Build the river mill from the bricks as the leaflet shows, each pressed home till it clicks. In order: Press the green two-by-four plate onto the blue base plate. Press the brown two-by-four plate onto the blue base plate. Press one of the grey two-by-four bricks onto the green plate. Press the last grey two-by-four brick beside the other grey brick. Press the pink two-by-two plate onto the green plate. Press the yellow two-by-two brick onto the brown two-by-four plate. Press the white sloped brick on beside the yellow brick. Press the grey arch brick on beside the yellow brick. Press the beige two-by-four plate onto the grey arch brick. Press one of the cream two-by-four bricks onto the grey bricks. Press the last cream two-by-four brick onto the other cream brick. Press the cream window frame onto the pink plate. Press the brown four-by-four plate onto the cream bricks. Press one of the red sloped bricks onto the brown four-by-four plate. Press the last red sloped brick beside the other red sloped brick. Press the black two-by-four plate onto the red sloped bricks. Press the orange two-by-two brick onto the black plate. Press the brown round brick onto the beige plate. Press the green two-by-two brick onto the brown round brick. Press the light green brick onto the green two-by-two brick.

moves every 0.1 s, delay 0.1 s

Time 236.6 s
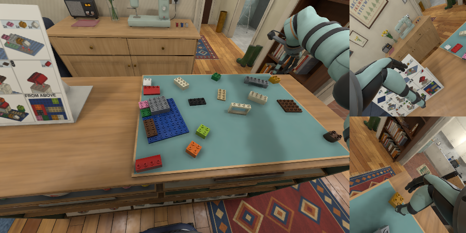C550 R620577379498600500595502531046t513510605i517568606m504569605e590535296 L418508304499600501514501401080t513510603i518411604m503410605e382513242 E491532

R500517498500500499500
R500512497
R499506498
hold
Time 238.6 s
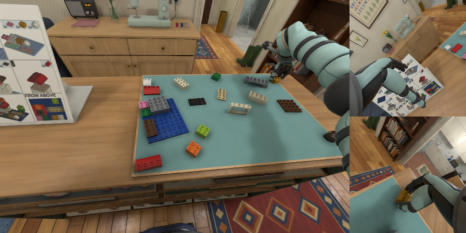C550 R621584380499600500595501531028t513518605i518558606m504559605e590540297 L418508304499600501514501401080t513510603i518411604m503410605e382513242 E491532

Rm500497499
hold
hold
hold
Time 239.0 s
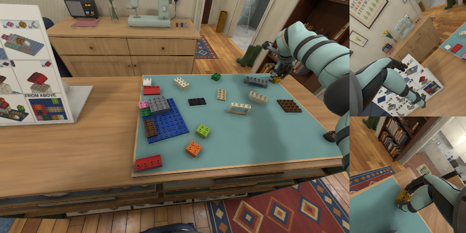C550 R621584380499600500595501531028t513518605i518558606m504558605e590540297 L418508304499600501514501401080t513510603i518411604m503410605e382513242 E491532

R499498497
R498498495
hold
hold
hold
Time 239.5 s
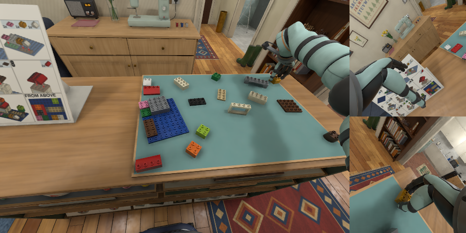C550 R620584379499600500595501531028t513518605i518558606m504558605e592539296 L418508304499600501514501401080t513510603i518411604m503410605e382513242 E491532

R499499498
R499497498
R499491497
R498485497
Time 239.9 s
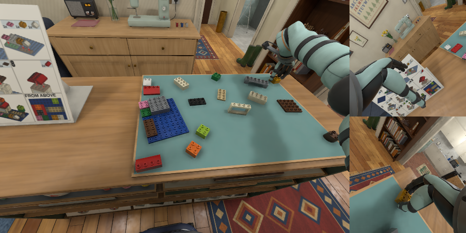C550 R620584379499600500595501531028t513518605i518558606m504558605e591539296 L418508304499600501514501401080t513510603i518411604m503410605e382513242 E491532

R496479495
R491473493
R483468490
R475471486
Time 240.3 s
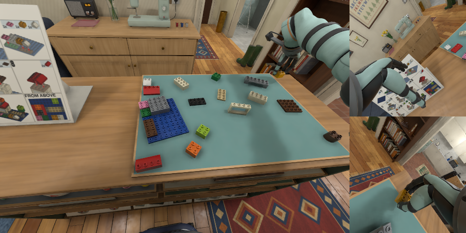C550 R617574378499600500595501531028t513518605i518558606m504558605e592535295 L418508304499600501514501401080t513510603i518411604m503410605e382513241 E491532

R467483482
R461494479
R459498479e507494494
R460499479
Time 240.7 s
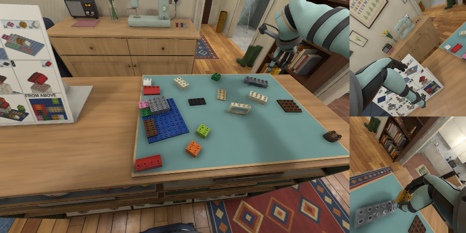C550 R602569371500600501595500531028t513518605i518558606m504558605e597526290 L418508304499600500514501401080t513510603i518411604m503410605e382513242 E491532

R460500478
R459500477
R459498478
R459498478499499501500
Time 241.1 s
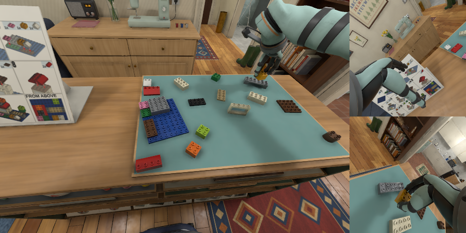C550 R585569362500600501595500531028t513518605i518558606m504558605e599524287 L418508304499600500514501401080t513510603i518411604m503410605e382513242 E491532

R458498478
R458497479
R458499480
R458500480
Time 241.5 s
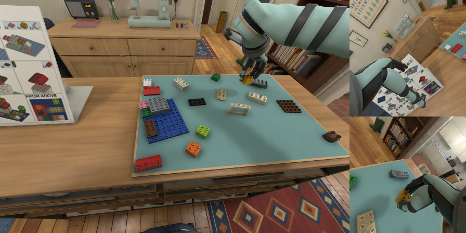C550 R567569353500600501595500532028t513518605i518558606m504558605e595520288 L418508304499600501514501401080t513510603i518411604m503410605e382513242 E491532

R459499480e478492508
R460498480
R459498479500499500500e474490507
R459498479
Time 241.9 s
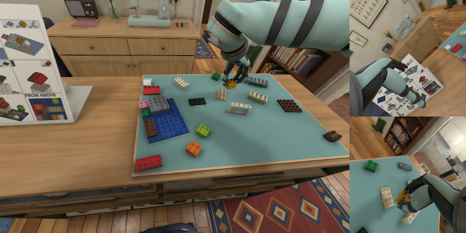C550 R549568344500600500595500532028t513518605i518558606m504558605e587516291 L418508304499600501514501401080t513510603i518411604m503410605e382513242 E491532

R460499478
R461500479
R460499479
R460499478
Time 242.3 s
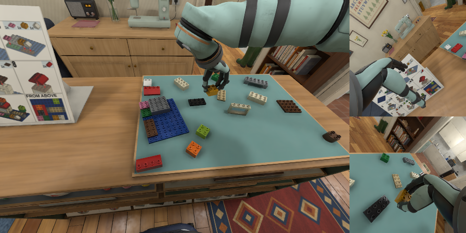C550 R531569336500600501595500533028t513518605i518558606m504558605e576513294 L418508304499600501514501401080t513510603i518411604m503410605e382513242 E491532

R460499478e466495503
R461498478
R460498478
R460499479
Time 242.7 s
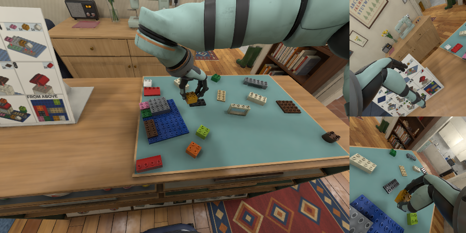C550 R515570328500600501595500532028t513518605i518558606m504558605e561511295 L418508304499600501514501401080t513510603i518411604m503410605e382513242 E491532

R460498480499499501500
R461498480
R463500480
R466502482
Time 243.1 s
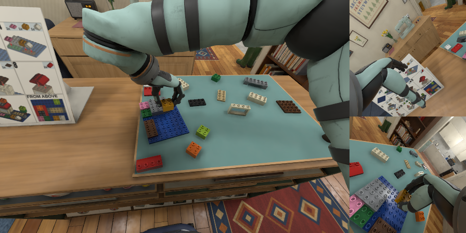C550 R494570318500600500594500533028t513518605i518558606m504558605e545511294 L418509304499600501514501401080t513510603i518411604m503410605e382513242 E491532

R471505484
R479509488e478514500
R489515493
R496517497
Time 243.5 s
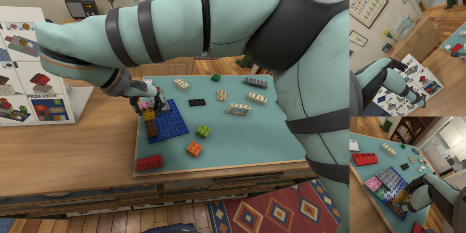C550 R483573312500600500594500533028t513518605i518558606m504558605e533514292 L419509304499600501514501401080t513510603i518411604m503410605e383513242 E491532

R500513499
R502509499t502509498i499493498
R502504499
hold
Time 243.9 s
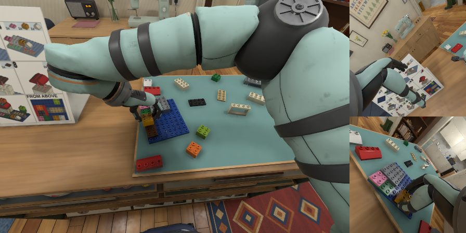C550 R482579312499600500594501533028t513518605i518558606m504558605e531518294 L419508304499600501514501401080t513510603i518411604m503410605e383513242 E491532

hold
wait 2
R502499500
R503499501
hold
